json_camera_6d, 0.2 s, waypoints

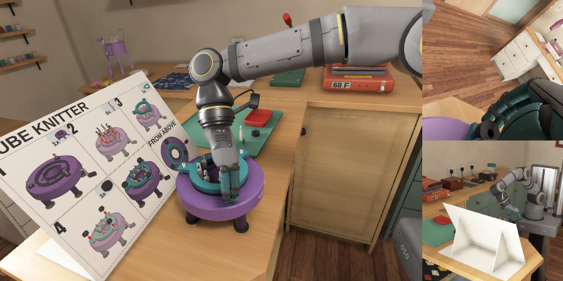R 36 86 439, 11 85 52, 2 52 -86, 19, tips 13 24 104, 18 54 105, 3 56 105. Base. Camera 425, -11 -85 -52
{"arm": {"position": [0.036, 0.086, 0.439], "rotation": [0.994, -0.106, -0.036, 0.024, 0.517, -0.855], "gripper": 0.019, "thumb": [0.013, 0.024, 0.104], "index": [0.018, 0.054, 0.105], "middle": [0.003, 0.056, 0.105]}, "base": [0.000, 0.000, 0.000]}

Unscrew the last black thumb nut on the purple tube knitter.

{"arm": {"position": [0.035, 0.086, 0.438], "rotation": [0.994, -0.107, -0.037, 0.024, 0.519, -0.854], "gripper": 0.019, "thumb": [0.014, 0.023, 0.104], "index": [0.018, 0.056, 0.105], "middle": [0.003, 0.057, 0.105]}, "base": [0.000, 0.000, 0.000]}
